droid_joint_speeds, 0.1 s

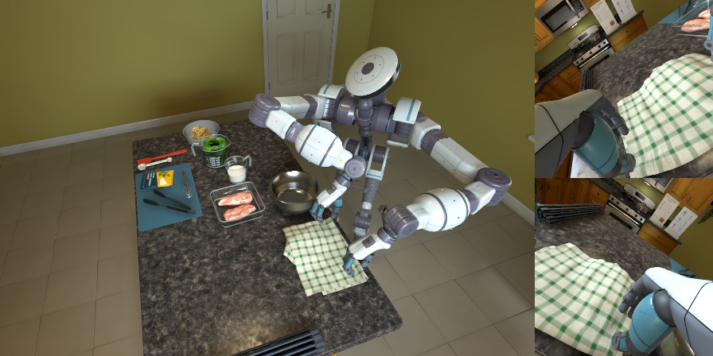R joints 144 20 -109 114 79 -98 135, 658 12 87, 0 1 -100, 71 -70 0, 36, tips 21 30 154, 30 86 154, 6 86 154. L joints 120 50 -84 92 92 -58 -4, 836 192 81, 0 0 -100, -71 71 0, 35, tips 21 -30 153, 30 -86 154, 6 -86 154. Torso joints 383. Camera 1636 254 1156, -67 -36 -65, -45 89 -3

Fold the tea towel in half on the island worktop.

[0.03, 0.13, 0.05, -0.15, -0.28, 0.33, -0.88, 0.60, 0.000, -0.036, 0.004, 0.000, 0.037, 0.000, 0.000, 0.037, 0.000, -0.07, -0.11, 0.16, -0.37, 0.54, -0.20, -1.04, 0.60, 0.000, 0.032, 0.000, 0.000, -0.033, 0.000, 0.000, -0.037, 0.000, 0.009]
